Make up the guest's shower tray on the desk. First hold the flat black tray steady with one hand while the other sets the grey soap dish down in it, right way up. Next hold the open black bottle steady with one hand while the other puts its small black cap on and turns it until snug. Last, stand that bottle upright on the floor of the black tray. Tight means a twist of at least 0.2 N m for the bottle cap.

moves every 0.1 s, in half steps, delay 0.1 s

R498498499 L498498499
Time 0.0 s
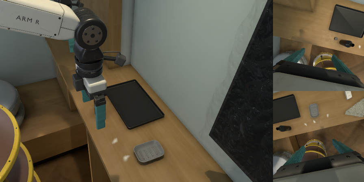C540 R473624366500600500547500412110e397531328 L425641492500600500547500412110e360541441

R500502500 L501500498
R506506502 L507504501500500500496
R510510503501500498500 L512506501
R512512504 L513506500501500498493
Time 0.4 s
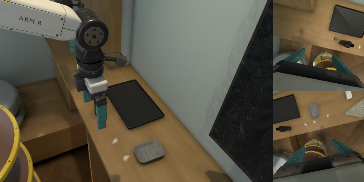C540 R475626367500600500547500412110e399532329 L427642492500600500547500412110e361542442

R515514507501500498500 L517506501
R519516508501502496500 L522508502501500498488
R524520509501502496500 L526514503
R527524511502500497500 L530516503501500498494
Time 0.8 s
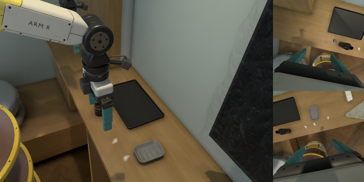C540 R479630368502600501546500411110e403533331 L432644492501600501547500412098e365544444

R532530515504500495500 L536520503
R536536516502502494500 L539524502501500498492
R540540516503502492500 L543528503
R544544519503502492500 L546534506500500497492
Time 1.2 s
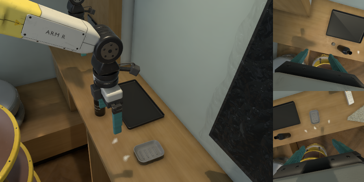C540 R488638372506600503545500411110e410536334 L441650494501600501547500412084e372549446

R548550520503502492500 L552540505
R550556521503502492500 L553546504502500497490
R552560521505502491500 L553548504
R551564520505502491500 L552550505502500497490
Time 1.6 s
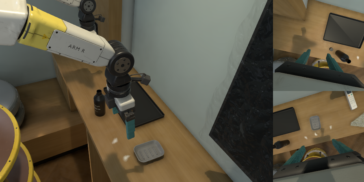C540 R499650377511599505544500410110e420542339 L453660495503600502547500412066e382558450

R548566520505502491500 L549552505501500496500
R548566520505502491500 L548552507501500496491
R546564519505502491500 L545552507502500497500
R545564517505502491500 L539552508502500497496
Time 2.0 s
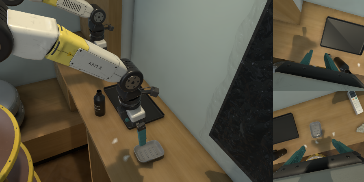C540 R510665382517598508543500410110e431551344 L464672496504600502547500412047e391569453

R538564517505502491500 L534552509502500497500
R532562518 L529552508502500497500
R527558514504502495500 L526550505
R523554513 L520546503500500497496
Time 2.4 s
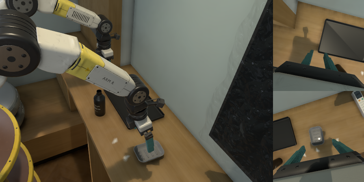C540 R517678385520597509542500409110e438558347 L471682498506600503547500412043e396576454

R518546509501500496500 L516542502
R517540508 L513536503502500497500
R513534505 L510530500
R510530503501500498500 L507522501
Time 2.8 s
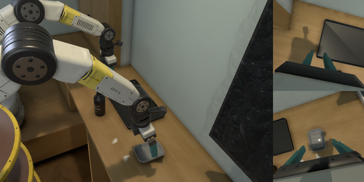C540 R522689387522597510542500409110e444567351 L475692499507600504547500412039e401585456

R509524502 L504518501
R506520502 L503516500500500500497
R504516501 L503514500
R504514501501502498500 L502510501
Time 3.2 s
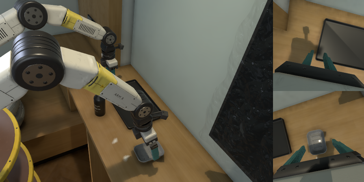C540 R524694388523597510542500409110e447571352 L476696499507600504547500412039e403589456

R502508501 L500506500501500498500
hold
hold
hold
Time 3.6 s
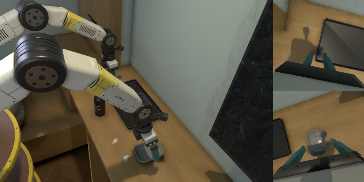C540 R525696388524597511541500409110e447572352 L476697499508600504547500412036e403589456

hold
hold
hold
L497498498
R497496498 L495496496
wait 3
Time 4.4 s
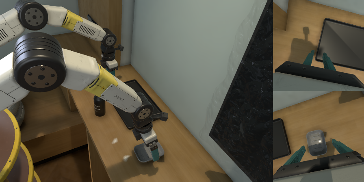C540 R525695388524597511541500409110e447572352 L476697499508600504547500412036e403589456

R499502502 L497502500
R498504503 L497504500
R498508506 L499508502
R498514506 L499512502500500500496
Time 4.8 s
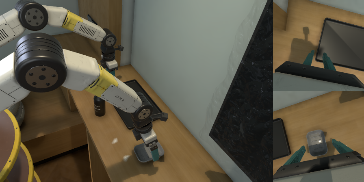C540 R525696389524597511541500409110e447572353 L476698499508600504547500412036e403589456

R498518509 L499516502
R498522509 L499518502500500500494
R499528507 L499522502
R503530505 L499524502
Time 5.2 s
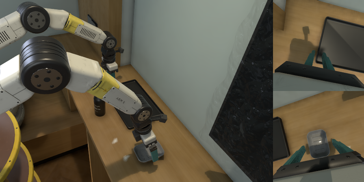C540 R525702391524597511541500409110e449576355 L476703500507600504547500412030e404593457

R505528504 L498524503
R506524502 L498522503500500497496
R503522500 L497516500
R502514501 L498512499500500500500
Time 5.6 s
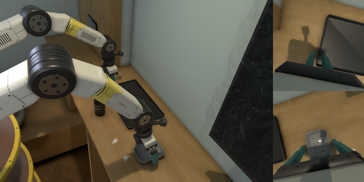C540 R526708391523597511541500409110e452581356 L476708501508600504547500412026e404596458

R500508500 L500508497
R500506500 L498504499
hold
hold
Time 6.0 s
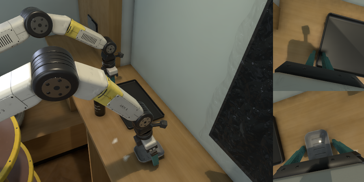C540 R527710392524597511541500409110e452583357 L476709501508600504547500412026e405597458

hold
R498498499500500500496 L498498499500500500496
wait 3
R497498500500500500496 L498498499500500500496
hold
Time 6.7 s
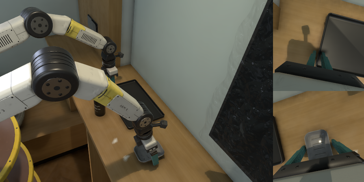C540 R527710392523597511541500409102e452583357 L476709501508600504547500412018e405598458

R498498499500500500496 L498498499500500500496
hold
R498498499500500500496 L497498498500500500496
hold
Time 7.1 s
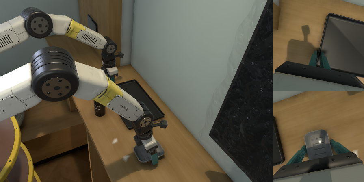C540 R527710392523597511541500409094e452583357 L476709501508600504547500412010e405598458

R498498499500500500496 L498498499501500498497
hold
R498498499500500500496 L498498499500500500497
hold
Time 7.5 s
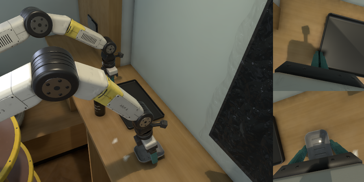C540 R526710392523597511541500409090e452583357 L476709501508600504547500412004e405597458

hold
L497498498500498500506
hold
hold
R498498499500500500506
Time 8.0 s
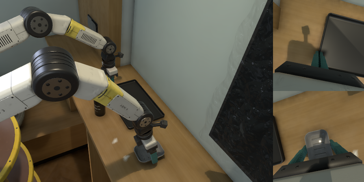C540 R527710392523597511541500409090e452583357 L476709500508600504547500412004e405597458

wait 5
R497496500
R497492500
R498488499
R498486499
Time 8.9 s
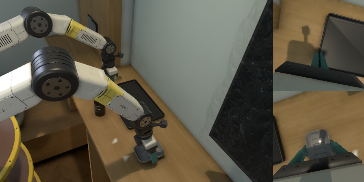C540 R526709392523597510541500409090e452582357 L476709500508600504547500412004e405597458

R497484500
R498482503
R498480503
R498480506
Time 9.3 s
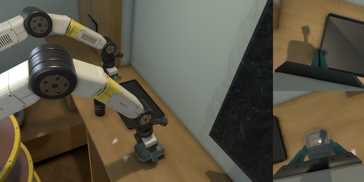C540 R526706392523597511541500409090e451580356 L476709500508600504547500412004e405597458

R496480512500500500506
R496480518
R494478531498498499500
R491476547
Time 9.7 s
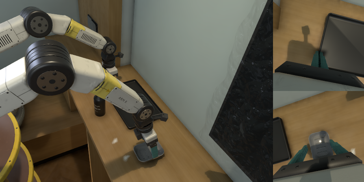C540 R526702395523597511541500409091e450578358 L476709500508600504547500412004e405597458

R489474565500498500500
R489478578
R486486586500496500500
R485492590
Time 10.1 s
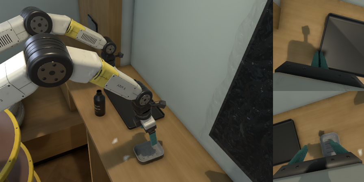C540 R524697411523597510542500409087e446579368 L476709500508600504547500412004e405597458

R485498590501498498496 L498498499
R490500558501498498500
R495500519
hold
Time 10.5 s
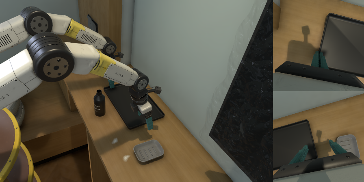C540 R522697426523597511544499410087e444583376 L476709501508600504547500412004e405597458

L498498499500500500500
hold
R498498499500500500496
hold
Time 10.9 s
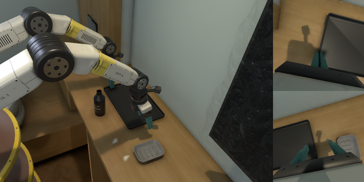C540 R522697426523597511544500410079e444583376 L476709501508600504547500412004e405597458

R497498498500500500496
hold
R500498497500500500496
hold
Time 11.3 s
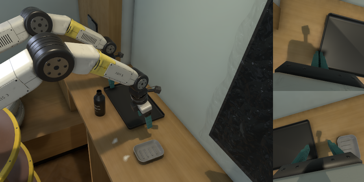C540 R522697426523597511544500410071e444583376 L476709501508600504547500412004e405597458

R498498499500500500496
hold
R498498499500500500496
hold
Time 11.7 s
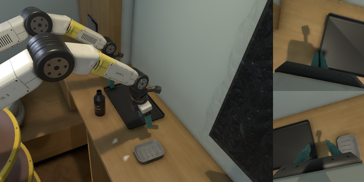C540 R522697426523597511544500410063e444583376 L476709501508600504547500412004e405597458

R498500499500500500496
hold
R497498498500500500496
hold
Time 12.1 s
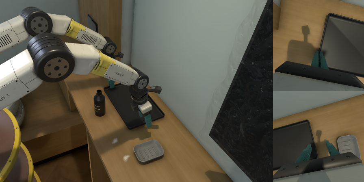C540 R522697426523597511544500410055e444583376 L476709501508600504547500412004e405597458

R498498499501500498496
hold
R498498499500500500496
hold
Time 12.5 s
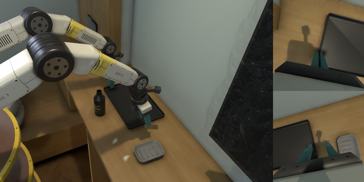C540 R522697426523597511544500410051e444583376 L476709501508600504547500412004e405597458

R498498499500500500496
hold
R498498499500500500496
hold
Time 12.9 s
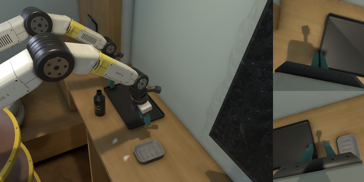C540 R522697426523597511544500410039e444583376 L476709501508600504547500412004e405597458

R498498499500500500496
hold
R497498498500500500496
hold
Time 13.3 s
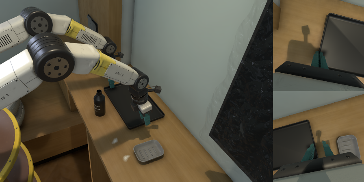C540 R522697426523597511544500410031e444583376 L476709501508600504547500412004e405597458

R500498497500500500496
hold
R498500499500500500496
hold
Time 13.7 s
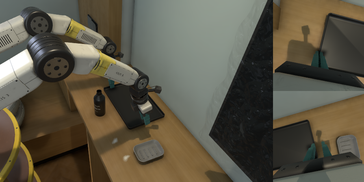C540 R522697426523597511544500410023e444583376 L476709501508600504547500412004e405597458

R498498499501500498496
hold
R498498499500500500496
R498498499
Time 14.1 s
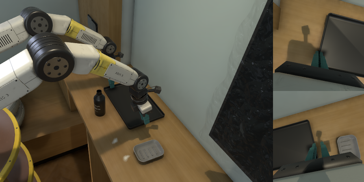C540 R522697426523597511544500410015e444583376 L476709501508600504547500412004e405597458

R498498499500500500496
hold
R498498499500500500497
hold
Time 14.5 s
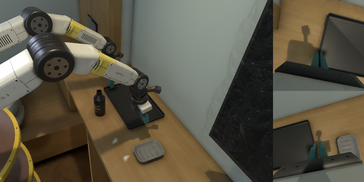C540 R522697426523597511544500410005e444583376 L476709501508600504547500412004e405597458

R497498498500500500497
R497498495500500500540
R499498492500500500540
R501498486500500500540
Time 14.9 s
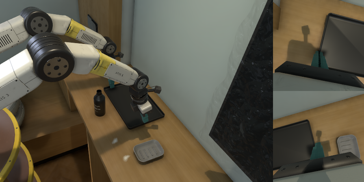C540 R522697426523597511544499410000e444583375 L476709501508600504547500412004e405597458

R499498482501500498540
R499498479501500498540
R501498473500502500540
R502498468500502500540
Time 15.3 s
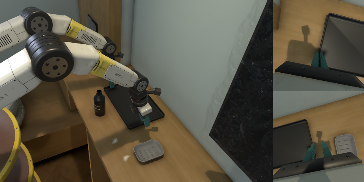C540 R522697422524597511544500410040e445581373 L476709501508600504547500412004e405597458

R501498463500500500540
R502498458500500500540
R504500452500502500540
R503502451500502500540
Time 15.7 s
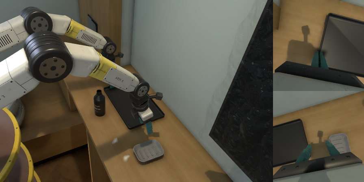C540 R523697414524597511543500410079e446578368 L476709501508600504547500412004e405597458

R501502450
R501502450500502500500
R501502453
R503502457
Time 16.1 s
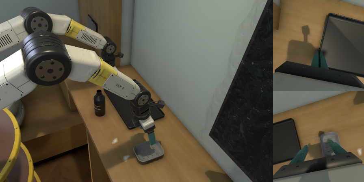C540 R524698403524597511542500409107e447576362 L476709501508600504547500412004e405597458

R505500461500502500500
R504502465
R501504473500502500500
R500510477
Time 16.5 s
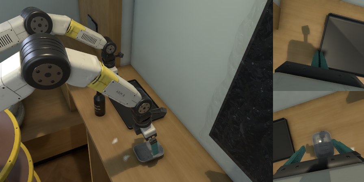C540 R525698395524597510541500409110e448575357 L476709501508600504547500412004e405597458

R501518483
R501522488
R501522493
R498520496
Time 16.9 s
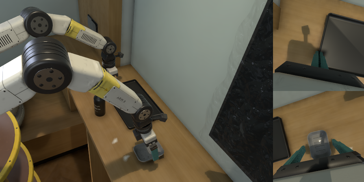C540 R525702392524597510541500409110e449577356 L476709501508600504547500412004e405597458

R498520499
R498518499
R500514500
R500512500
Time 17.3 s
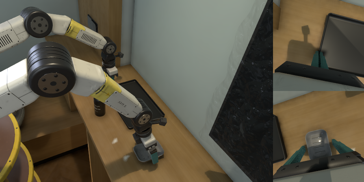C540 R525707392524597510541500409110e451580357 L477709501508600504547500412004e405597458

R500510500
R500506500
R500504500
R500502500
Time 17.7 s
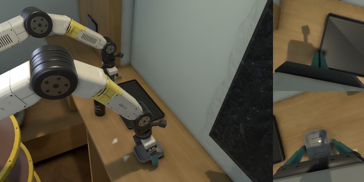C540 R526709392524597510541500409110e452582357 L477709501508600504547500412004e405597458

hold
R498498499
hold
hold
R498498499500500500470 L497498498500500500490
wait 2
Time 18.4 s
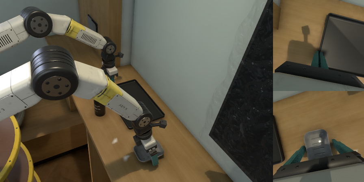C540 R526710392524597510541500409104e452582357 L476709500508600504547500412004e405597458

hold
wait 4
R498496499
R497492500
R499486502
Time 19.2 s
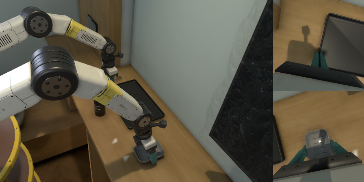C540 R526710392524597510541500409089e452582357 L476709500508600504547500412004e405597458

R500484500
R498486499
R497490500
hold
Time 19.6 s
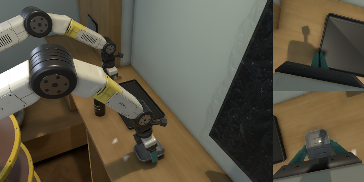C540 R526707392524597510541500409089e451580357 L476709500508600504547500412003e405597458

R498496499
hold
R498496499
hold
R499494502
R499492502
